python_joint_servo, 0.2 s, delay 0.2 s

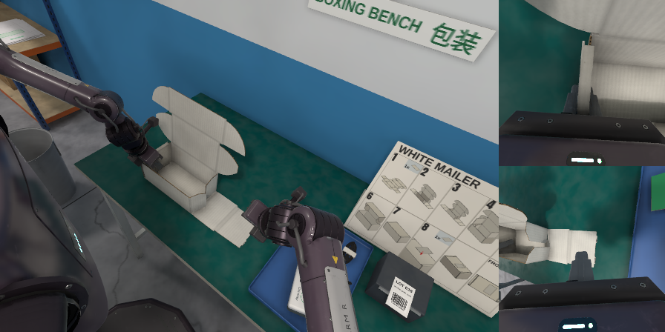R joints 46 46 -60 107 -60 -18 -65, 477 -58 114, 23 50 -83, 32 -85 -42, 0. L joints 54 81 -92 118 -39 -35 -58, 401 347 31, 36 8 -93, 19 -98 0, 12. Torso joints 756. Base. Camera 174 -284 732, 50 46 -74, 74 -66 9
right.servo_j([0.805, 0.805, -1.041, 1.872, -1.052, -0.310, -1.141])
right.gripper.move(0.000)
left.servo_j([0.948, 1.421, -1.600, 2.057, -0.676, -0.603, -1.005])
left.gripper.move(0.012)
torso.move(0.756)
base.move(0.000, 0.000, 0.000)

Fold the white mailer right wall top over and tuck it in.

right.servo_j([0.744, 0.795, -1.057, 1.616, -0.994, -0.055, -1.349])
left.servo_j([0.947, 1.425, -1.600, 2.058, -0.670, -0.600, -1.009])
left.gripper.move(0.003)
